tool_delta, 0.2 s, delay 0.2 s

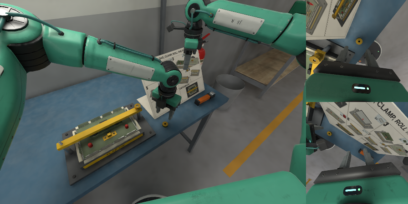R 153 282 527, -1 100 0, 20 0 98, 40. L 52 436 358, -1 100 -1, 81 0 -59, 56. Base. Head -10 45. Camera 1395, 0 71 70, 100 0 0

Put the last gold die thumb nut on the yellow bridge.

R500500500500499500500 L506510556500501497500 B500500500 E500500
